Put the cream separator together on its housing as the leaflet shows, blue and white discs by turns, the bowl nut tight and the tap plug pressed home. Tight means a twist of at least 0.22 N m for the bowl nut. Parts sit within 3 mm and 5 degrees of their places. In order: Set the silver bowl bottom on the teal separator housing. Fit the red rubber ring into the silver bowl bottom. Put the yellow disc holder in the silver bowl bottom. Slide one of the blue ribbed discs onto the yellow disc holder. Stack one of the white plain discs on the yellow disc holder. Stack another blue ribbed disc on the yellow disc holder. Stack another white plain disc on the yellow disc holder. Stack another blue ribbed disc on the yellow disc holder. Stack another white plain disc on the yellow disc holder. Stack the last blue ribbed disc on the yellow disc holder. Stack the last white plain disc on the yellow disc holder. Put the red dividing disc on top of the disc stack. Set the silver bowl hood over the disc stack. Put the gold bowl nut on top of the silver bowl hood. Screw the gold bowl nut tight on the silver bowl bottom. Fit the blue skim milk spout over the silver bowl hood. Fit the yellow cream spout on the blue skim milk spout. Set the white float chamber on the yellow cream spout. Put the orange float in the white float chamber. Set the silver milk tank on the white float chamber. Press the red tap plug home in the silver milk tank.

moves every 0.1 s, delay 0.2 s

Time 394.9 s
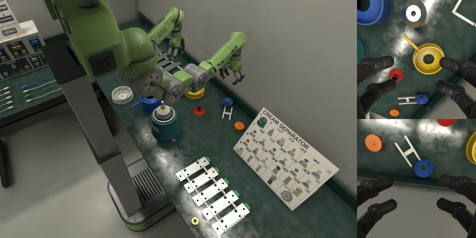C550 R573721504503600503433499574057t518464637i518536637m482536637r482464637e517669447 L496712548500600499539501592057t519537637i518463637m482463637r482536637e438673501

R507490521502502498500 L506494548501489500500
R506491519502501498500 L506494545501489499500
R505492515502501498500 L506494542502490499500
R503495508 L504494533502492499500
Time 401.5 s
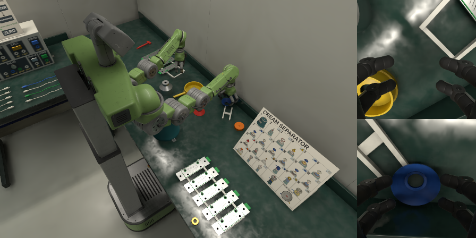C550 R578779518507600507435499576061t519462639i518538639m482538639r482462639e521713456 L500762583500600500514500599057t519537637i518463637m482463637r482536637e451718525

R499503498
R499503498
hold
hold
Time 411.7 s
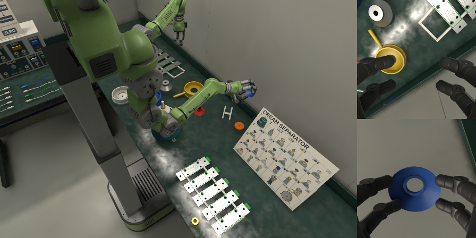C550 R596721479589537527458590514052t519463638i518532637m482534637r482472636e482706411 L500708582500600500514500599057t519537637i518463637m482463637r482536637e451664525

R503490496490497489500
R502490496490497488500
R502490496490497488500
R502491496490497488500
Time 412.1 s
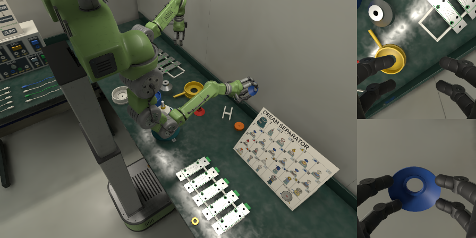C550 R598717478592527527472596499052t519463638i518532637m482534637r482472636e481707410 L500709582500600500514500599057t519537637i518463637m482463637r482536637e451664525

R501492496491498489500
R500493495491498489500
R499492495491498489500
R499492496491498488500
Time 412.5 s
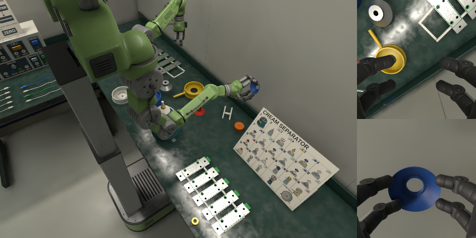C550 R599713477595516528488598485052t519463638i518532637m482534637r482472636e480708409 L500708582500600500514500599057t519537637i518463637m482463637r482536637e451664525

R498492497491498488500
R498493498491497488500
R497493499491497488500
R496493500491497488500 L500499498
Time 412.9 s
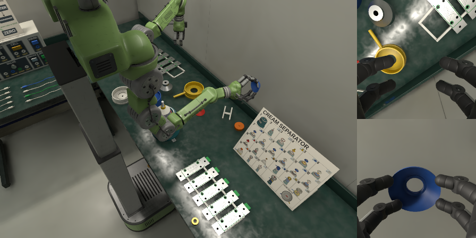C550 R598710476595504530505596471052t519463638i518532637m482534637r482472636e479709408 L500708582500600500514500599057t519537637i518463637m482463637r482536637e451664525

R494492501491497488500 L502498492500501500500
R494493501491497488500 L505496484500502500500
R493492502492497488500 L508494479500503500500
R492492502492496488500 L509492477500503500500
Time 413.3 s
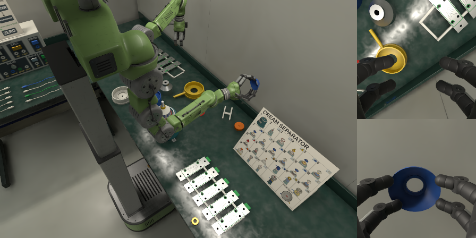C550 R597707477594492534523589460052t519464638i518532637m482534637r482472636e478710406 L501708581500600500515500599057t519537637i518463637m482463637r482536637e451664525

R491492501492496487500 L509492477500503500500
R491493501492497486500 L509493477500503500500
R490493502493497486500 L509493478500503500500
R488493502493497487500 L509492478500503500500
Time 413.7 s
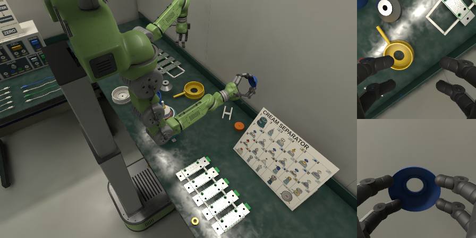C550 R593704478589480541540578451052t519464638i518532637m482534637r482472636e476712405 L505706572500600500519500598057t519537637i518463637m482463637r482536637e452664520

R487493501493497487500 L508493477500503500500
R487495501494497486500 L508492476500504500500
R486496500495497485500 L508492476499504500500e502490489
R485497499495497485500 L509492476499503500500
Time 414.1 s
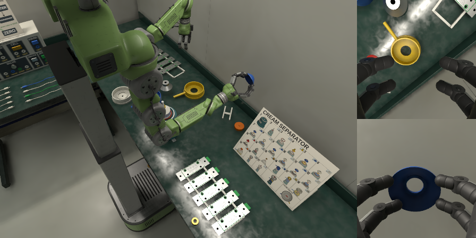C550 R589702479583468546555564446052t519464638i518532637m482534637r482472636e475712404 L509703563500600501523499597057t519537637i518463637m482463637r482536637e452663515

R484499498495498486500 L510493476500503500500
R483498497496498486500t499507497i501499500m501493498 L510493477500503500500
R482498495497498485500i501499500m501493498 L509492478500503500500e504491491
R481498494498499484500i501499500m501493498 L508492478499504500500
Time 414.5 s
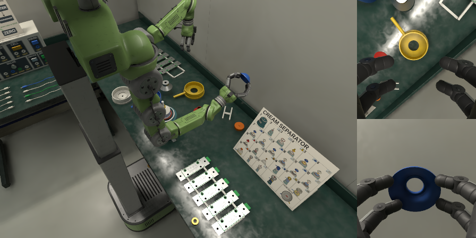C550 R583700478573456552568547444052t519464638i518532637m482535637r482472636e474712403 L513700553500600501528499596057t519537637i518463637m482463637r482536637e453660510

R479498494499499484500t500506498m501492498 L508492477500504500500
R479498494500499484500 L509493477500503500500
R478498493500499485500 L509493476500503500500
R478497492501499485500 L509492477500503500500
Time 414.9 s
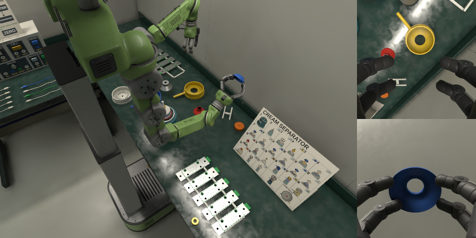C550 R574700476561443554577530444052t518464637i518532638m482535637r482472636e474712402 L517697544500600501533499594057t519537637i518463637m482463637r482536637e454657506

R476498491501498484500 L509493477500503500500
R474498491502498484500 L509492477499503500500
R473498490503498484500 L509492478499504500500
R473499489504498484500 L509492479500504500500
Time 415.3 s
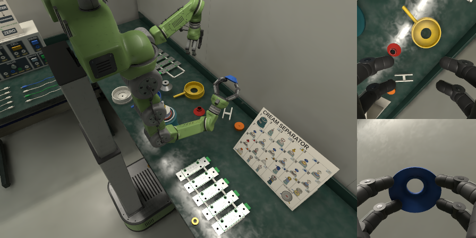C550 R564699473546431555583513446052t518464637i518532638m482535637r482472636e474712402 L522694535500600501537499593057t519537637i518463637m482463637r482536637e455656502

R473500488505497485500 L508493478500503500500
R472500487505497485500 L508492477500503500500
R471501486505496485500 L508492478500503500500
R471503485506496485500i500497499m502493499 L508493478500503500500
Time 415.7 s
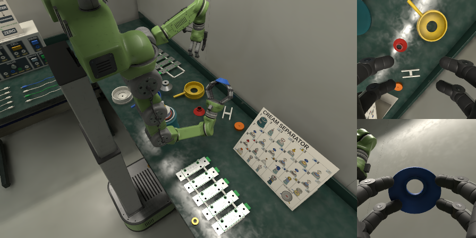C550 R553699469529420552586498449052t518464637i518532638m482535637r482472636e475712403 L526691526500600501541500591057t519537637i518463637m482463637r482536637e457654499

R471505485506495486500i500496497m500494498r500501498 L507494480499503500500
R473506486505495487500t500502499 L506494484
R483503491504497492500t500497499i500506498m500505498r500494498 L503497491500502500500
Rt500497499i500506500m500505500r500495500 L499499497
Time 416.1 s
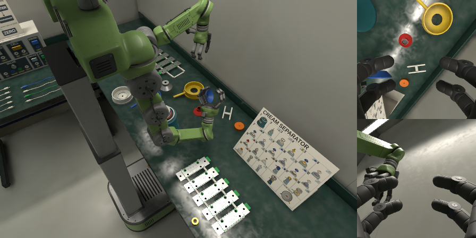C550 R540701462510412547588485454043t518470635i518528636m482528635r482472635e477712403 L529689517499600500545500589057t519537637i518463637m482463637r482536637e460651496

R498499500t500501498i500500499m500499499r500500499
R498499500500500499500t500500498i500501500m500502500r500498500 L498499500
Ri500501498m500502498r500498498
Rt500498499r500498498
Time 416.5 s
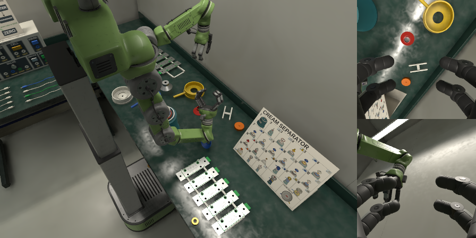C550 R538701461505411545588482455047t518469633i518531634m482530634r482469634e479712404 L530688516499600501547500588057t519537637i518463637m482463637r482536637e460651495

Ri500501498
R499499501
L498499501
R499499501
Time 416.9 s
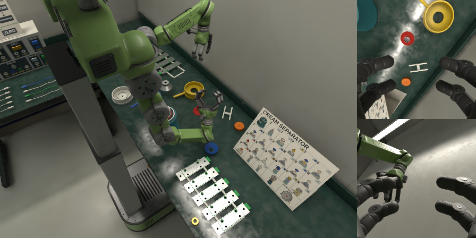C550 R537701461505411545588482455050t518467632i518533632m482533632r482467632e479712404 L530688516499600501547500588057t519537637i518463637m482463637r482536637e460651495

hold
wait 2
Rt500498502i500502502m500501502r500498502
Rt500493508i500511509m500510509r500489509
Rt500479514i500525514m500525514r500475514
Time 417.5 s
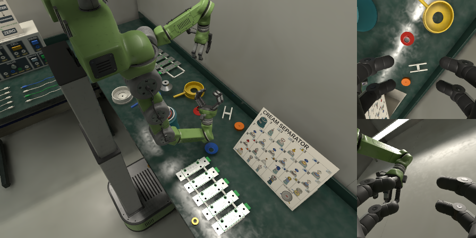C550 R537701461505411545588482455050t518467632i518533632m482533632r482467632e479712404 L530688516499600501547500588057t519537637i518463637m482463637r482536637e460651495

Rt500465512i500532512m500532512r500468512
Rt500474506i500527505m500527505r500473505
Rr500485501
Rt500493499i500507499m500507499r500493499
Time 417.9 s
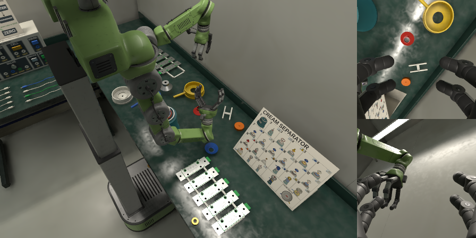C550 R537701461505411545588482455110t518437647i518563647m482563647r482437647e479712404 L530688516499600501547500589057t519537637i518463637m482463637r482536637e460651495

Rt500496500
Ri500501500m500501500r500499500
Ri500499500m500499500r500501500
R503495493503502501500t500509499i500493500m500493500r500507500
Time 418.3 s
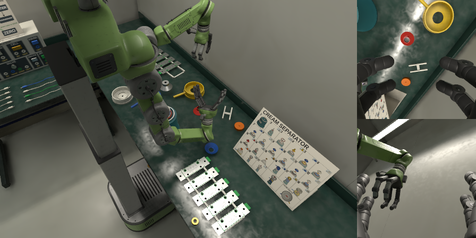C550 R537701461505411545588482455126t518427647i518574646m482574646r482426646e479712404 L530688516499600501547500589057t519537637i518463637m482463637r482536637e460651495

R511489482509506502500t500511499i500488500m500488500r500513500
R516484474513509503500t500510499i500488500m500488500r500512500
R517483471514509504500t500507500i500488500m500488500r500512500
R516484470514509504500t500506500i500488500m500488500r500512500
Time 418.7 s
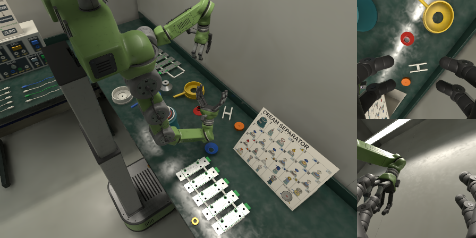C550 R541698456509408538585487449111t518437646i518564647m482564647r482436647e479712404 L530688516499600501547500588057t519537637i518463637m482463637r482536637e460651495

R515486469515509504500t500505500i500488500m500488500r500512500
R513488469514509504500t500505500i500489500m500489500r500510500
R512491470514508504500t500507500i500495500m500495500r500505500
R511493470514507504500t500508500i500496500m500496500r500504500
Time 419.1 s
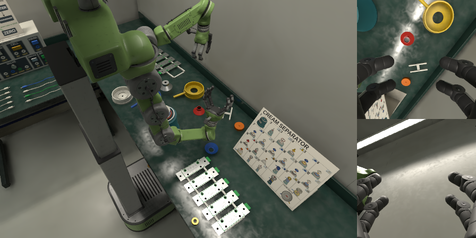C550 R548692443517403517578503438089t518445646i518550647m482550647r482451647e479712404 L530688516499600501547500588057t519537637i518463637m482463637r482536637e460651495

R511494469514508504500t500498500i500497500m500497500
R511496467515508505500t500501501i500490500m500491500r500509500
R510498467515508505500t500501500i500499500m500499500r500501500
R507500468515507505500i500501500m500501500r500501500
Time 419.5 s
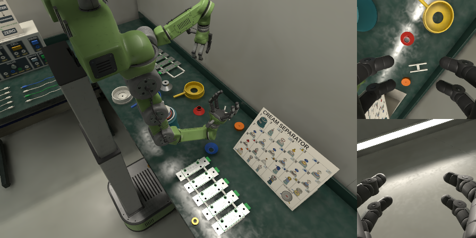C550 R554690430524403496570520432079t518449647i518544647m482544647r482456647e478712404 L530688516499600501547500589057t519537637i518463637m482463637r482536637e460651495

R506501468515507505500t500505500i500504500m500504500r500496500
R506503468515507505500
R505505469516508504500r500498500
R504506469516507504500
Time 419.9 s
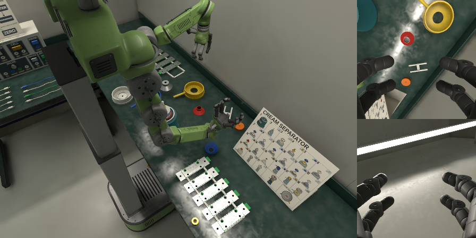C550 R558690416529408474561539431074t518454647i518543647m482544647r482457647e477712403 L530688516499600501547500588057t519537637i518463637m482463637r482536637e460651495

R503507470516506505500
R502509470515506505500
R501511471515506505500
R501512471516506505500
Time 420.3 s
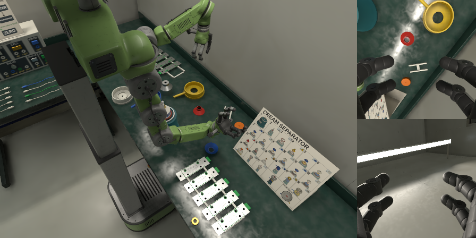C550 R560693402531418452552557436073t518456647i518544647m482544647r482456647e477712403 L530688516499600501547500589057t519537637i518463637m482463637r482536637e460651495

R501514473516506505500
R500515474516506505500
R500516475516505504500
R499518477516505504500
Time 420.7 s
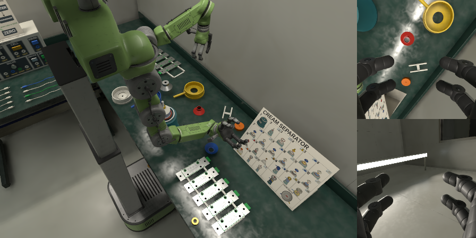C550 R561700390532433433542573446073t518456647i518544647m482544647r482456647e476712403 L530688516499600501547500589057t519537637i518463637m482463637r482536637e460651495

R498519479516505505500
R497520481516505505500
R496521483516504505500
R496523485516504505500
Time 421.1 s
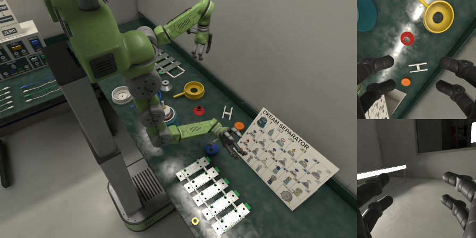C550 R561708380530452418533586462073t518456647i518544647m482544647r482456647e476712402 L530688516499600501547500589057t519537637i518463637m482463637r482536637e460651495

R497524487516504504500
R497524489516504504500
R497524490516503505500
R495524492517503505500
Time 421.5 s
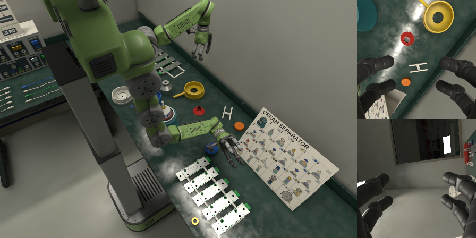C550 R560719373527473408525595480073t518456647i518544647m482544647r482456647e475712402 L530688516499600501547500589057t519537637i518463637m482463637r482536637e460651495

R495526493518503505500
R495526496518503505500
R495525498517503504500 L498500500
R494521501516503504500
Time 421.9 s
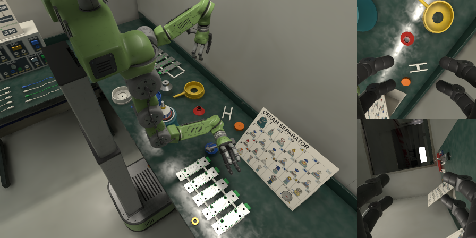C550 R559731370524498403518598503073t518456647i518544647m482544647r482456647e475712402 L530688516499600501547500588057t519537637i518463637m482463637r482536637e460651495

R494516503516502504500
R494512505517502504500
R494511507517502504500
R494511509516502504500
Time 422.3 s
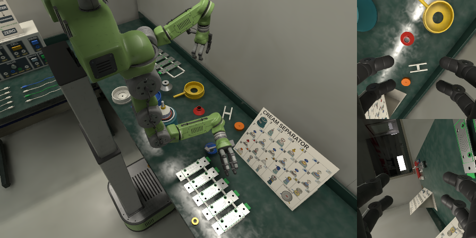C550 R557740371520522405512596524073t518456647i518544647m482544647r482456647e474712401 L530688516499600501547500589057t519537637i518463637m482463637r482536637e460651495

R494511511516501504500
R494510513517501504500
R494510515517501504500
R494511516516501504500
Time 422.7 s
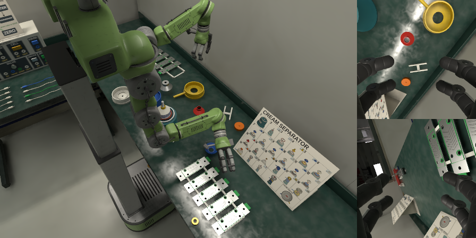C550 R555745375516545412507588546073t518456647i518544647m482544647r482456647e473712401 L530688516499600501547500589057t519537637i518463637m482463637r482536637e460651495

R494512517516501503500
R494512519517501503500
R494513521517500503500
R494513522517500503500
